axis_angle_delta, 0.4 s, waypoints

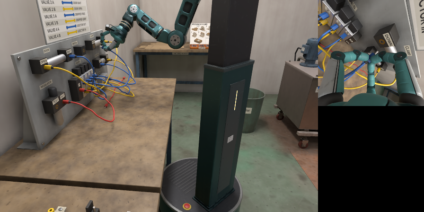R 438 344 1090, 60 51 -62, 80 -46 39, 9, tips 0 -15 137, 7 4 132, -14 8 137. Base. Camera -689 864 1290, 71 -56 -42, -63 -78 -2

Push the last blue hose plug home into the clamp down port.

position: 1.3 1.8 0.0; rotation: 0.09 -0.20 0.98 3.1; gripper: 0.0; thumb: 0.0 0.5 -0.4; index: 0.1 0.0 0.2; middle: 0.7 -0.6 -0.7
base: 0.0 0.0 0.0
